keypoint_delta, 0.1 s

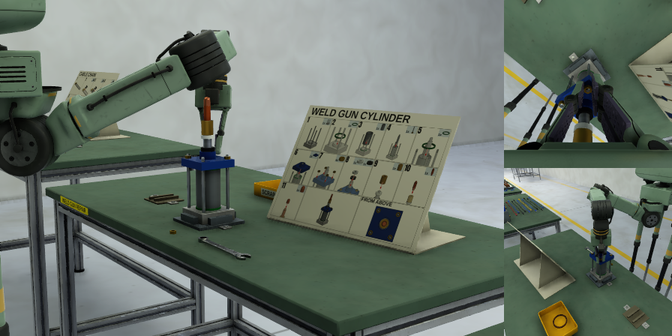R -96 236 1711, -3 99 -15, 100 2 -4, 13. Base. Camera 408, 0 17 99, 100 0 0

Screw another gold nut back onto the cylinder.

R503500499509502514491498486 B500500500
